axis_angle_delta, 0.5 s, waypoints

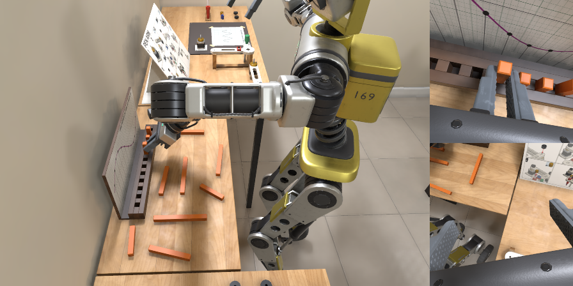R 335 -279 377, 41 41 -82, 71 -70 1, 110. L 522 149 62, 67 24 -71, 33 -94 0, 13. Base. Camera 101 781 769, 21 -69 -69, -96 -29 0

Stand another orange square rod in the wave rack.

right position: 0.0 0.0 0.0
left position: 0.0 0.0 -0.9; gripper: 0.0
base: 0.0 0.0 0.0
